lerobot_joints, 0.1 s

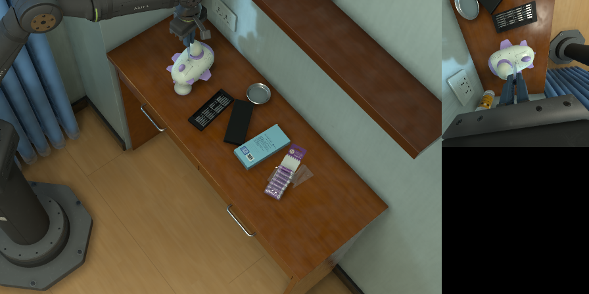R joints 60 51 50 0 79 66, 369 -600 228, 0 0 -100, -82 58 0, 7. Camera -712 -754 1701, 45 1 -89, 11 -99 4
{"j1.pos": 59.9, "j2.pos": 50.9, "j3.pos": 50.2, "j4.pos": 0.1, "j5.pos": 78.7, "j6.pos": 65.5, "grip.pos": 7}

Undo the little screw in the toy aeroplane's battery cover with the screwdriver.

{"j1.pos": 59.9, "j2.pos": 51.2, "j3.pos": 50.0, "j4.pos": 0.1, "j5.pos": 78.9, "j6.pos": 38.8, "grip.pos": 0}
